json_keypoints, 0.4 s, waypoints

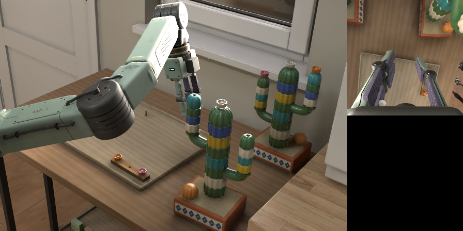R 715 -259 216, 3 -27 -96, -99 -13 1, 39. Base. Camera -208 -955 860, 67 54 -50, 64 -77 3
{"arm": {"points": [711.0, -226.9, 331.4, 743.7, -254.8, 215.6, 685.4, -262.7, 215.9]}, "base": [0.0, 0.0, 0.000]}

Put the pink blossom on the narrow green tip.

{"arm": {"points": [615.8, -162.8, 226.3, 640.7, -197.4, 110.3, 582.3, -189.8, 110.5]}}
